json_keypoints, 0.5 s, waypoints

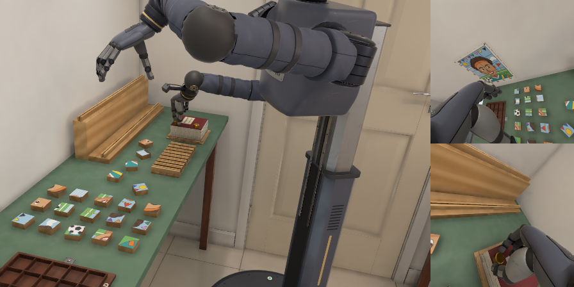R 284 -510 859, 0 0 -100, 22 -98 0, 14, tips 17 26 125, 16 64 125, 7 45 69, -10 41 62, -21 41 56. L 508 -29 1182, 0 0 -100, -100 0 0, 96, tips 15 12 123, 21 -106 124, 4 -106 125, -13 -107 122, -28 -104 102. Base. Camera 567 968 1470, -26 -87 -42, -96 25 8
{"right": {"points": [283.6, -509.9, 978.8, 280.0, -493.7, 858.8, 287.4, -526.8, 858.9], "thumb": [16.6, 25.7, 124.7], "index": [15.6, 64.5, 125.4], "middle": [6.5, 44.6, 69.3], "ring": [-10.2, 41.3, 62.3], "little": [-21.3, 40.6, 56.3]}, "left": {"points": [508.1, -29.3, 1302.2, 450.0, -29.3, 1182.2, 566.0, -29.3, 1182.2], "thumb": [15.0, 12.0, 123.1], "index": [21.1, -105.7, 124.2], "middle": [4.0, -106.2, 125.3], "ring": [-12.6, -106.9, 121.5], "little": [-28.2, -104.4, 102.2]}, "base": [0.0, 0.0, 0.000]}

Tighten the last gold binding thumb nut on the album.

{"right": {"points": [283.7, -509.9, 978.9, 281.5, -500.4, 858.9, 285.9, -520.0, 858.9], "thumb": [2.5, 35.8, 124.0], "index": [28.1, 55.0, 124.7], "middle": [6.5, 44.5, 69.3], "ring": [-10.2, 41.3, 62.4], "little": [-21.6, 40.7, 55.4]}, "base": [0.0, 0.0, -0.001]}
